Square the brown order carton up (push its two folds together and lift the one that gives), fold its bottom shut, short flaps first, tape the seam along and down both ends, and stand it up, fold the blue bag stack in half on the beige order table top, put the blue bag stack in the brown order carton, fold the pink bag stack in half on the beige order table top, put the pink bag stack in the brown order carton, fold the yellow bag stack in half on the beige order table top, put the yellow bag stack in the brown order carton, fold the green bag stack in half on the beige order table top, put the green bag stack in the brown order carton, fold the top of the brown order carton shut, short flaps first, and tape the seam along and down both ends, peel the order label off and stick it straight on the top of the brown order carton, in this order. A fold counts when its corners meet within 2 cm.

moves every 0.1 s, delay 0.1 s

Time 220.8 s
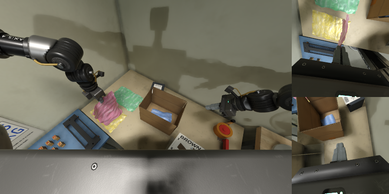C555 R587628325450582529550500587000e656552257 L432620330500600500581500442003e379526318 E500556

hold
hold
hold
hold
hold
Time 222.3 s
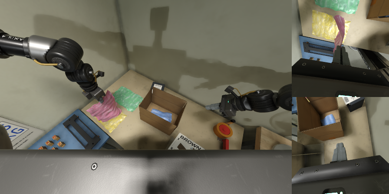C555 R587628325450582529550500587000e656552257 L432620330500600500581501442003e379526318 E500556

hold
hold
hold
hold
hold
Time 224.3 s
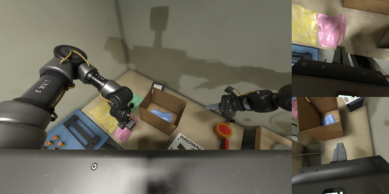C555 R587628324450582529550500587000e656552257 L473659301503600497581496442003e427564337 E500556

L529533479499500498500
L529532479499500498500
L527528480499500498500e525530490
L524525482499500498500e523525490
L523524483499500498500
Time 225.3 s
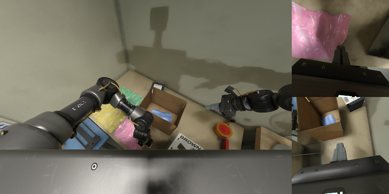C555 R586628325450582529550500587000e656552257 L499687282508599493581489442003e451593325 E500556

L514513490500500498540e500524486
L504505496500500499540
L500501500500500499540
L499500500500500500530
hold
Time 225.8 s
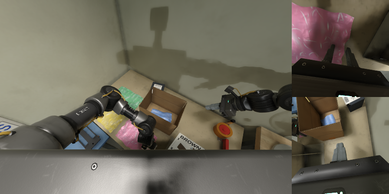C555 R587628324450582529550500587000e656552257 L503691280510599493581488442049e451599321 E500556

hold
hold
L500497500
L501486500
L502473499
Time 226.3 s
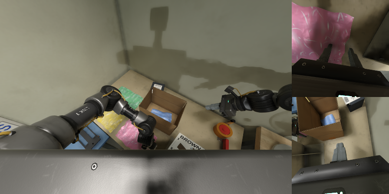C555 R587628325450582529550500587000e656552257 L503688280510599493581488442051e452598322 E500556

L503466498
L503467497
L502479498
hold
hold
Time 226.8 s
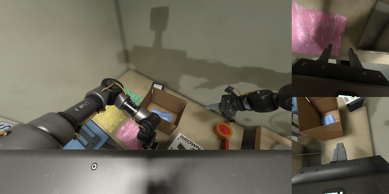C555 R586628325450582529550500587000e656552257 L504676279510599493581488442051e455590326 E500556

hold
L502517500504499505500
L504533500507499510500
L504538500506499508500
L502532500
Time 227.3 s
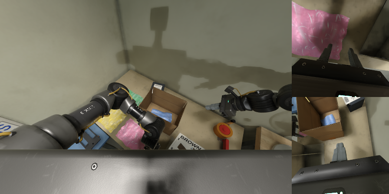C555 R586628325450582529550500587000e656552257 L505686279501600499582499443051e463596320 E500556

L499524501
L498517501
L498509501501500500500e496508495
hold
hold
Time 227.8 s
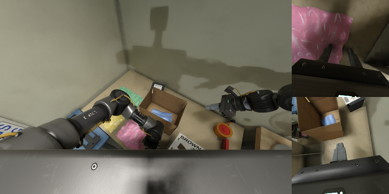C555 R587628324450582529550500587000e657552257 L505694279500600500582500443051e463601316 E500556

L500501500500500500460
L500501500499500500460
L499501500499500500460
hold
hold
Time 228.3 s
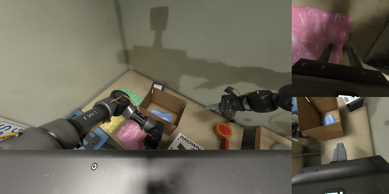C555 R587628325450582529550500587000e656552257 L505694279500600500582500443051e463601316 E500556

hold
L500500500500500499460
L500500500500500499490
L499501500500500500492
L499501500500500500495
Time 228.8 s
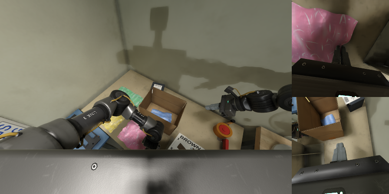C555 R587628325450582529550500587000e656552257 L505694279500600500582500443003e462601316 E500556

L498499501
L490488507
L481475513499500499500
L476469517498500497500
L473471518497500496500
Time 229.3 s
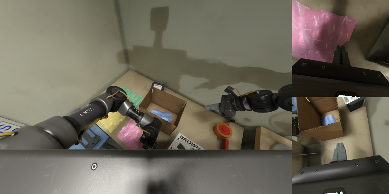C555 R586628325450582529550500587000e656552257 L499686284502600499582498443003e455596323 E500556

L472472519496500495500
L472472519496500495500
L473473519495500495500
L474475518496500495500
L484483511497500496500
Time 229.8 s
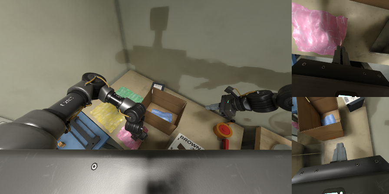C555 R586628325450582529550500587000e656552257 L485672293511599493582487444003e430584331 E500556

L494494504
hold
hold
hold
hold
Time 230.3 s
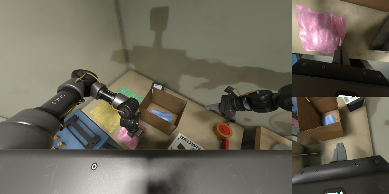C555 R586628325450582529550500587000e656552257 L483671294512599491581485444003e426583332 E500556

hold
hold
hold
hold
hold
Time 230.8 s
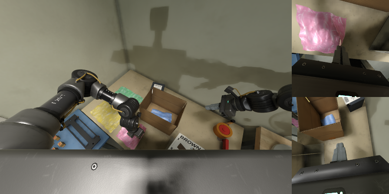C555 R586628325450582529550500587000e656552257 L483671294512599491581485444003e426583332 E500556

L485504510497500496500
L471510520495499492500
L463513526494498490500
L463514526494498490500
L468515524494499490500e445498479
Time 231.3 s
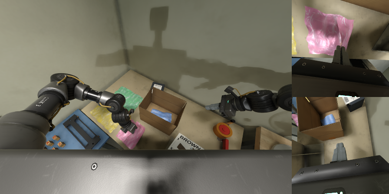C555 R587628324450582529550500587000e657552257 L471675303523596484580472447003e400584325 E500556

L474519520494499491500
L479521516495500492500
L482522513496500493500
L482523511496500493500
L483522511496499494527
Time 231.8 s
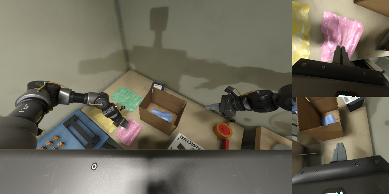C555 R586628325450582529550500587000e656552257 L459686311536590476575457450003e385587317 E500556

L488515507
R500500500
L501500500500500499500
L501497499
L500485500501500501500
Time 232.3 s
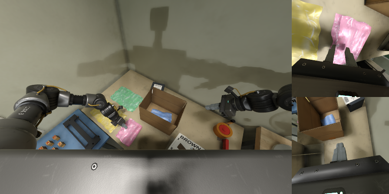C555 R586628325450582529550500587000e656552257 L456689313540588474573452452030e383588315 E500556

L499471500502500503540
L504467498505500507540
L510471493507500511538
L518478489508500513500
L521484486508500514500
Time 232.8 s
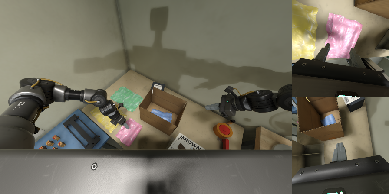C555 R586628325450582529550500587000e656552257 L460675311527595483579468448072e387580321 E500556

L525491483509501515500
L528497481509501514500e573501527
L531501480509500514500
L530502480509500513500
L520502486506500509500
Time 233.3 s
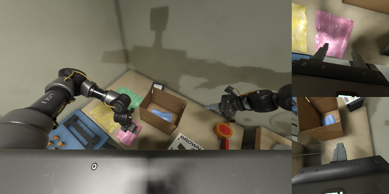C555 R586628325450582529550500587000e656552257 L474673301504600498583496445072e423581332 E500556

L508501494
hold
hold
L499500500
hold
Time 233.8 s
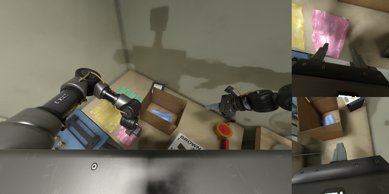C555 R587628325450582529550500587000e657552257 L477674300500600500584500445072e431582332 E500556

L500505500500500500528
L495514502
L491522503
L490524503
L492526503
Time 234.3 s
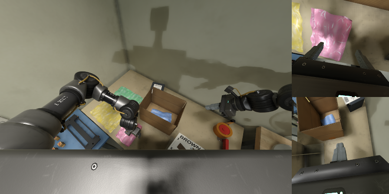C555 R586628325450582529550500587000e656552257 L474681301500600500584500445100e426587330 E500556

L497529501
L500528500
L500522500
L499513500
L499506500
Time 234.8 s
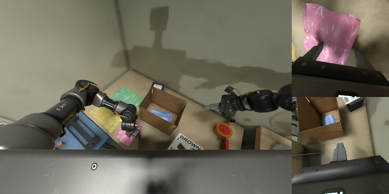C555 R586628325450582529550500587000e656552257 L472693302500600500584500445100e423595326 E500556

hold
L500502499500500500460
L500502499499500499460
L500502499499500499460
L500502499499500499460
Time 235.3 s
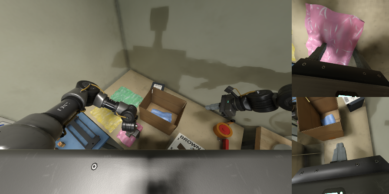C555 R586628325450582529550500587000e656552257 L472693302499600501584501445069e424595326 E500556

L500502499499500499490
L500502499499500499490
L501502499499500499490
L501502499499500499490
L500502499499500499490
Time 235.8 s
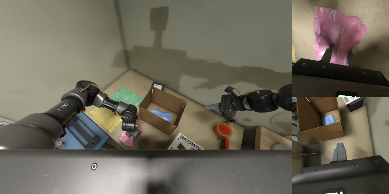C555 R586628325450582529550500587000e656552257 L473693302499600501583501445034e424595326 E500556

L500502499499500499490
L500502499500500499490
R500500500 L500502499500500499490
L500503499499500499490
L500502499499500500490
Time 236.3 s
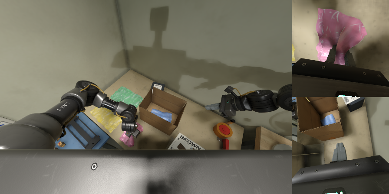C555 R586628325450582529550500587000e656552257 L473693302500600501583500445023e424595326 E500556

L500502499499500500490
L500503499499500500491
L499502499500500499491
L499502499500500499492
L499503499499500500492
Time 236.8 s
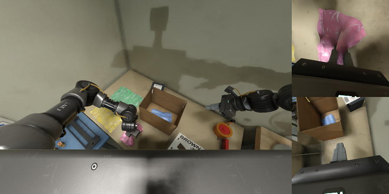C555 R586628325450582529550500587000e656552257 L473693302500600501583500445016e423595326 E500556

L500503500499500500492
hold
hold
L499494500
L498485501
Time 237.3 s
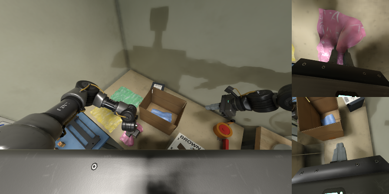C555 R586628325450582529550500587000e656552257 L473692302500600500583500445016e424594326 E500556

L498480501
L498480501e501484508
L499487500
hold
hold
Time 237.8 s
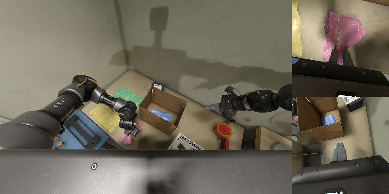C555 R586628325450582529550500587000e656552257 L472685302500600500583500445016e423589329 E500556

hold
L499500500
L499497500
L499485500
L499472501
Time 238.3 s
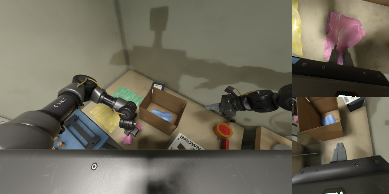C555 R586628324450582529550500587000e656552257 L472683302500600500583500445016e423587330 E500556

L498465502
L498463502
L498464501e509461513
L498466501e512458512
L498478501
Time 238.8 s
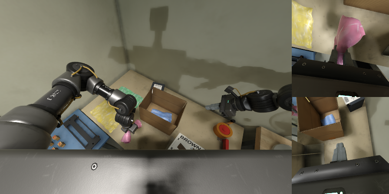C555 R587628324450582529550500587000e656552257 L471665303500600500583500445016e426571335 E500556

hold
L500499500500499500500
L500500500
hold
hold
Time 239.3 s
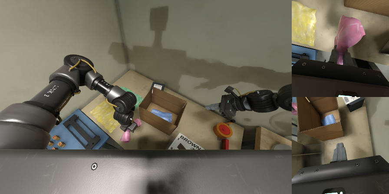C555 R587628324450582529550500587000e656552257 L471662303500600500584500445016e427568336 E500556

hold
hold
hold
L499500500
hold
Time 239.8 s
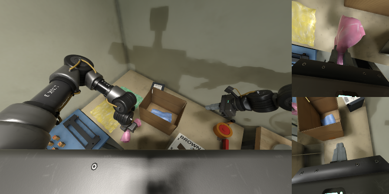C555 R586628324450582529550500587000e656552257 L471662303500600500584500445016e427568336 E500556

L500498500
L500481500499492500500
L501460499498482499500
L501446499497475499500e500444506
Re499501500 L501442499496473500500e500432504
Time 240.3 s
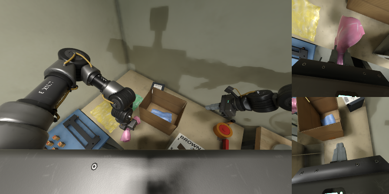C555 R586628324450582529550500587000e656552257 L471649303502600498593498464016e426556338 E500556

L502444500496474500500e497433499
L504446501496474500500
L509451504496474499500
L514456508496473499500
L521463512497474499500
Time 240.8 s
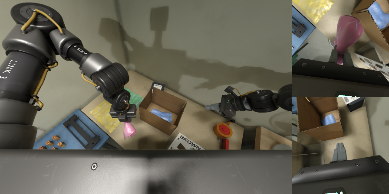C555 R586628325450582529550500587000e656552257 L474623304505600493599496510016e423528336 E500556

L528469515497474499500
L536476520497474499500e511490498
L542484524497474499500e519497500
L548491527497474499500
L552495530497475499500
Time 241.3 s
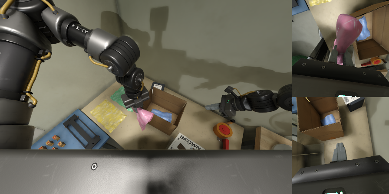C555 R586628324450582529550500587000e656552257 L493612315509599491584497554016e430522334 E500556

L554498531498476499500
L554500531498477499500
L553501530498477499500
L552500530498477499500
L536500521499484499500
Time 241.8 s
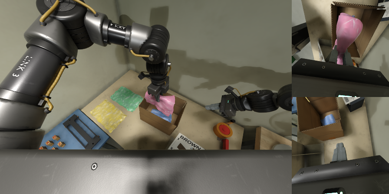C555 R586628324450582529550500587000e656552257 L520611331514599490555501583015e451526334 E500556

hold
hold
L497500500501500499500
hold
L500500500
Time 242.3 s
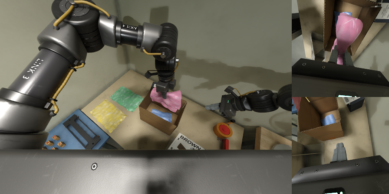C555 R587628325450582529550500587000e657552257 L524611333516598491550500587015e454527333 E500556

hold
hold
hold
L500499500
hold
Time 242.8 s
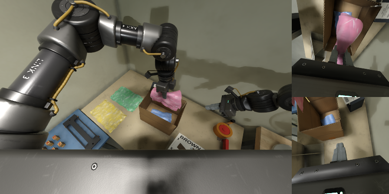C555 R586628324450582529550500587000e656552257 L524611333516598491550500587015e454527333 E500556

hold
hold
hold
L500524499e504514502
L500548499500500501500e508530504
